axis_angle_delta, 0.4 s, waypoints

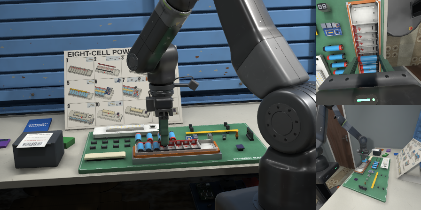R 495 136 75, 0 0 -100, -97 23 0, 64. Camera -613 470 476, 93 -27 -26, -29 -96 -4

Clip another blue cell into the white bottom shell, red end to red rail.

position: 0.0 0.0 -0.9; rotation: 0.05 -0.14 -0.99 0.6; gripper: 5.1
